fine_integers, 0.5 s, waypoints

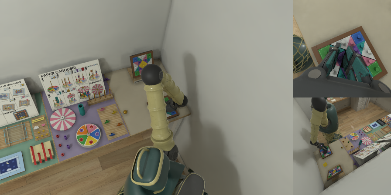R 256 -568 850, 49 14 -86, 21 -98 -4, 19. Base. Camera 63 311 2452, 18 -49 -85, -87 -49 10
25648,-56790,84997,-29340,-2938,-7865,1944,0,0,0

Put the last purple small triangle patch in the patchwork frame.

27289,-56909,88050,-29214,-3127,-7712,2290,22,3,2
